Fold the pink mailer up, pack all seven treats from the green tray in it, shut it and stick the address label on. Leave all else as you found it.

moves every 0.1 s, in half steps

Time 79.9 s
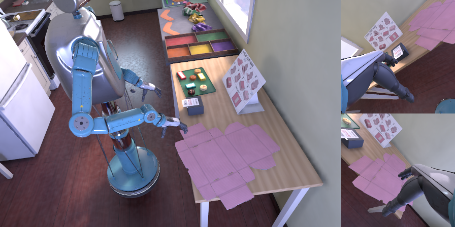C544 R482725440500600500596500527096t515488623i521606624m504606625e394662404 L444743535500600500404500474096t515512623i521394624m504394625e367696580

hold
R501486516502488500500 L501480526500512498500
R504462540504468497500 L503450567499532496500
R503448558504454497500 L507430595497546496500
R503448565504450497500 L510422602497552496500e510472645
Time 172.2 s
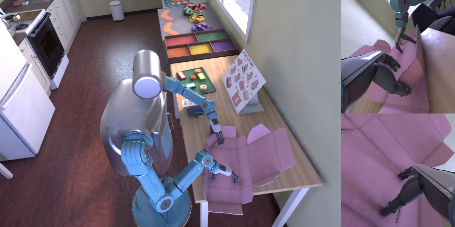C544 R545789407502600494599497487096t515488623i521607624m504606624e465754367 L545778466510595472471530591062t516496624i521418625m504421625e484733551

Ri500499500 L509490435498544500500t499496500i500502500m501500500
L493492433500540500500t500487500i499505499m500503499
Rm501502501 L481496434500538500500t501477499i499510499m500505499
Rt501500500 L470502438500534502500t502473497i499514498m500507498
L462508446500528502500
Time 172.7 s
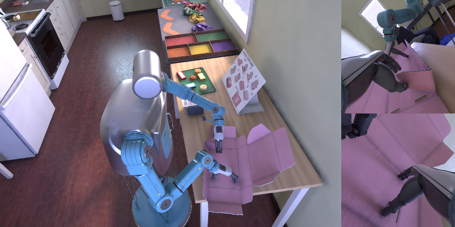C544 R545789407502600494599497487096t515487623i521603625m504605625e465754367 L541776449498595470506530595036t516479624i520430624m504426624e497737537

Rm501503501 L453514455500516500500t499505500i501493501m500497501
Rt501501500i500505498 L452516465500506500500t499514502
L470510481t499517502
R498518498i500504499 L490504495t500511501
Ri500503499 Lt500507500
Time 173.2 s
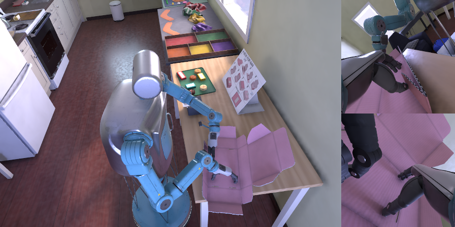C544 R545789407502600494599497487096t515487623i521604625m504606625e465754367 L532779441496595470513530594048t514486624i521423625m504423625e496740533

hold
Rm500503501 Lt501501500
Lt501499500
Rt501502500m500504500 Lt501498500
L504502500t501497500
Rm501504500 Lt502496500
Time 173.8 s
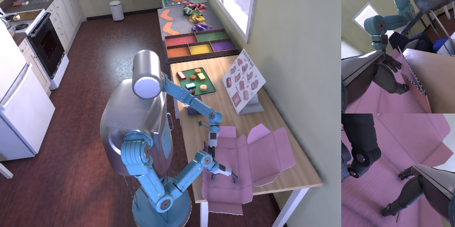C544 R545789407502600494599497487096t515487622i521606624m504606626e465754367 L532779442496595470513530594050t514488624i521423625m504423625e496740534

Rt502503501 L504500498t502496500
Rt502505501 Lt501496500
Rt502506502m501503500 Lt501496500
hold
Rt502505501 Lt501497500
hold
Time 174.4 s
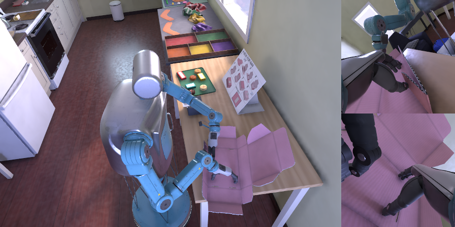C544 R545789407502600494599497487096t515488622i521606624m504607625e465754367 L532779441496595470513530594045t516483624i521423625m504423625e496740533

L513498507t500498500
L545492531500496500500
L566488563500482500500
L562490597500456500500t500501500
L551484602501440506500t500505500i500496500m500496500
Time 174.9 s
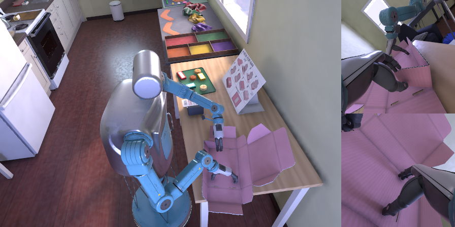C544 R545789407502600494599498487096t515489622i521606624m504607625e465754367 L544776457502595470492530595044t516482624i521423625m504423625e494736541

Rm501502500 L551460572504438517500t500510500i500492500m500491500
L554436540507440527500m500492500
Rm501501501 L553426530507442533500
L551434532502444534500m500499500
L556464536494446534500t500504500i500497500m500497500
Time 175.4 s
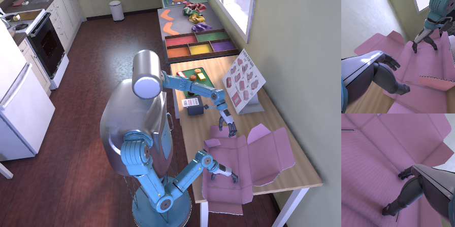C544 R545789407502600494599498487096t516488622i521606624m504607625e465754367 L557760469492596473438517576062t516492624i521415625m504415625e495728549

L564488539487450531500
L568498540485452531500
L568498540485452531500
L568498540483452530500
L571506532485458527500
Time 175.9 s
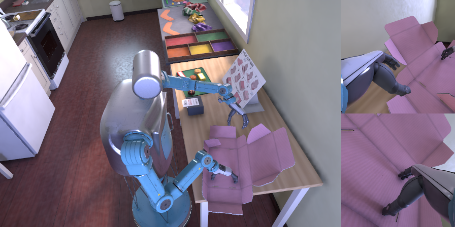C544 R545789407502600494599497487096t515488622i521606624m504607625e465754367 L575759479482586453408502540067t515495624i522413625m504412625e499728547

Rm500501500 L585518517492472515500
L595528500498486504500
L597532494498490500500
Rm501500501 L583526497500492498500
L546516499
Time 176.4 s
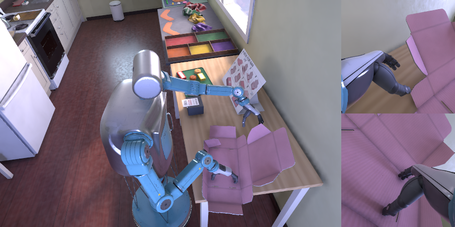C544 R545789407501600494599498487096t515488622i521606624m504607625e465754367 L597764479484584447404499528067t515495624i522413625m504412625e512727532

hold
hold
hold
L502502498500500500500
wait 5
Rt501505501
Rm501499502
hold
hold
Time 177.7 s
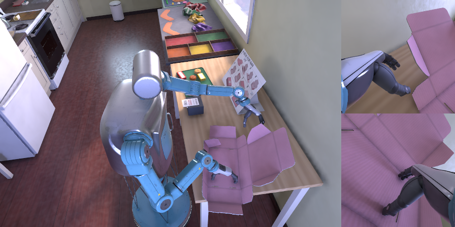C544 R545789407502600494599497487096t515489622i521606624m504606626e465754367 L597765479485584448404500528067t515495624i522413625m504412625e513726531

L516542500500504500500
L526578497500506500500
L517588492
L502576486500502500500
Rm501500500 L487552468
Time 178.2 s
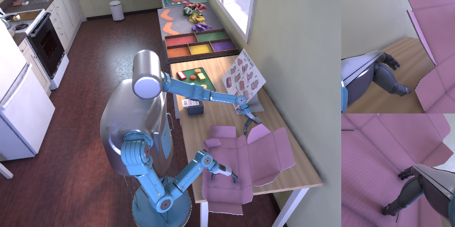C544 R545789407502600494599497487096t515489622i521606624m504606626e465754367 L599782477483584448405499531067t515495624i522413625m504412625e517728521

L481526452
L470516461
L460512478
L454496493496500502500
Rm500500501 L454474499487500505500t500502500i500498500m500498500
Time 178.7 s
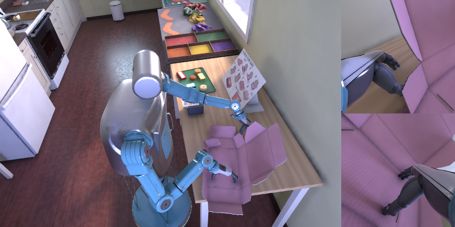C544 R545789407502600494599498487096t515489622i521606624m504606625e465754367 L589784470482583446405500531067t515495624i522413625m504412625e509735524

L458466494481496506500e461512542
L462470482475492507500t500503500i500497500m500498500
L463478470473488507500t500504500i500497500m500497500
L462486464473484507500t501504500
L468500458479482506500t502505500i500497500m500497500
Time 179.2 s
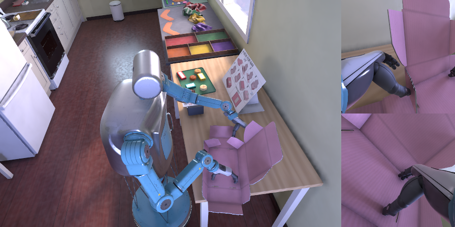C544 R545789407502600494599498487096t515489622i521606624m504606625e465754367 L578777463485568428402500520075t514498624i522409625m504408625e498740532

L476508457485482504500t502499500i500503500m500503500
L482508458490488503500t501496500i500505500m500505500
L488508461490496501500t501493500i500508500m500508500
L494510463488500501500t500489500i500511500m500511500
L496512465488500503500t501489500i500512500m500512500
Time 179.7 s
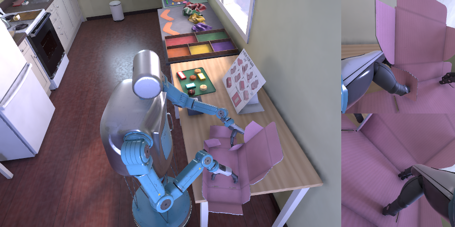C544 R545789407502600494599498487096t515489622i521606624m504606625e465754367 L575778452489559420401500514059t515491625i521417625m504418625e492745527

Rm501500500 L491514469t500489500i500499500m500512500
L489516475t501502500m500512500
L492510485m500512500
L497506494m500512500
Rm501499501 Lt500494500i500503500m500499500
